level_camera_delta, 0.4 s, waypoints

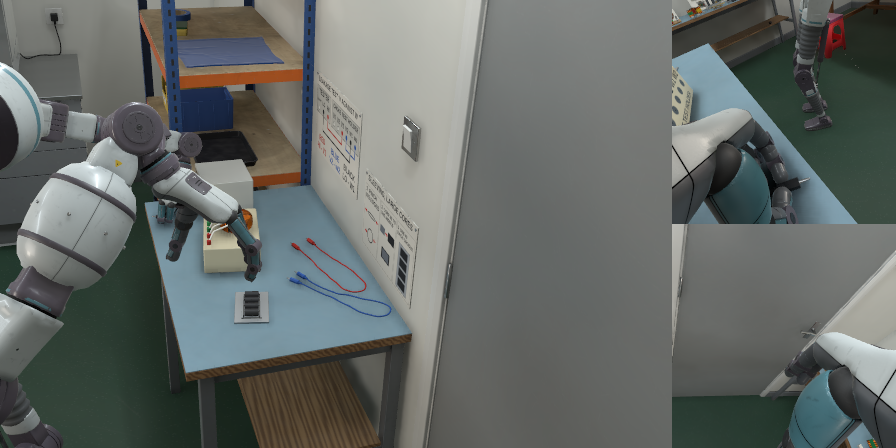R -179 671 1087, 0 100 0, 97 0 -24, 119, tips 21 -14 152, 30 130 154, 6 130 154. L -505 1176 2133, -25 96 11, -8 -14 99, 0, tips 25 -41 132, 29 -67 134, 9 -54 90. Base. Camera 1974, 2 48 88, 100 -4 0

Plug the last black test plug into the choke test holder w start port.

R500500501t500500500m500500500 L499503500500500500500t502485494i501513493m500500494 B500500500
